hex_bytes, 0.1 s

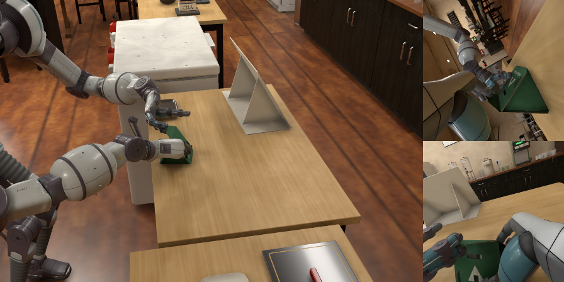R -154 870 1354, 3 67 74, 100 0 -4, 47, tips 22 12 153, 22 103 154, 9 56 79. L -155 795 1450, 85 7 -52, 52 4 86, 119, tips 21 14 152, 30 -130 153, 6 -130 154. Base. Camera 1674, -1 52 85, 100 3 0

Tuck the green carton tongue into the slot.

800800800800800800B9B8008008008008008008008008007E580E8167F776C844000800800800800800800800800800800800800
